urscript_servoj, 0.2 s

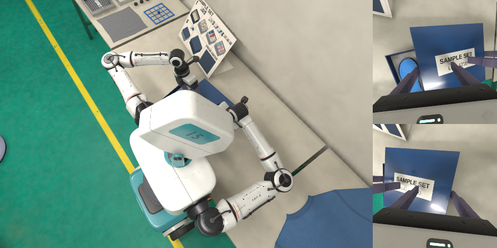R joints 85 6 -74 100 -96 86 -99, 373 128 170, 4 35 -93, 22 -92 -34, 106. L joints 74 96 -59 131 109 -80 47, 333 313 173, 18 -31 -93, 16 -93 33, 106. Torso joints 323. Base. Camera -50 -234 1214, 23 37 -90, 86 -51 1
servoj([1.4885, 0.0962, -1.2871, 1.7461, -1.6722, 1.4970, -1.7314]) # right
rq_move(43) # right
servoj([1.2852, 1.6790, -1.0383, 2.2919, 1.8998, -1.4011, 0.8249]) # left
rq_move(45) # left
set_torso([0.323])
set_base([0.000, 0.000, 0.0000])

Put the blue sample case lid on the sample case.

servoj([1.4698, 0.0791, -1.2801, 1.7542, -1.6826, 1.4473, -1.7213]) # right
rq_move(57) # right
servoj([1.2791, 1.7228, -1.0556, 2.2987, 1.9483, -1.3436, 0.7732]) # left
rq_move(57) # left
set_base([0.000, 0.000, -0.0001])
